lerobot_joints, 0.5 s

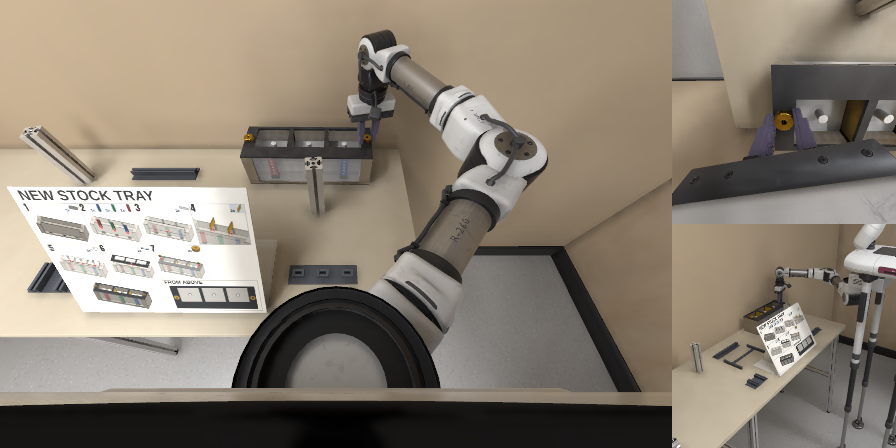R joints 47 94 -89 77 -86 92 -162, 841 -87 126, 0 0 -100, -22 98 0, 25. Torso joints 683. Base. Head 0 57. Camera 240 0 611, 54 0 -84, 0 -100 0
{"j1.pos": 46.7, "j2.pos": 93.8, "j3.pos": -89.3, "j4.pos": 76.8, "j5.pos": -86.5, "j6.pos": 91.6, "j7.pos": -162.5, "grip.pos": 22, "t1.pos": 683.0, "forward.pos": 0.0, "left.pos": 0.0, "turn_left.pos": 0.0, "pan.pos": 0.0, "tilt.pos": 57.3}

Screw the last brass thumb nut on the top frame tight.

{"j1.pos": 46.8, "j2.pos": 94.3, "j3.pos": -90.0, "j4.pos": 76.7, "j5.pos": -85.8, "j6.pos": 91.1, "j7.pos": -131.2, "grip.pos": 0, "t1.pos": 683.0, "forward.pos": 0.0, "left.pos": -0.1, "turn_left.pos": 0.0, "pan.pos": 0.1, "tilt.pos": 57.3}
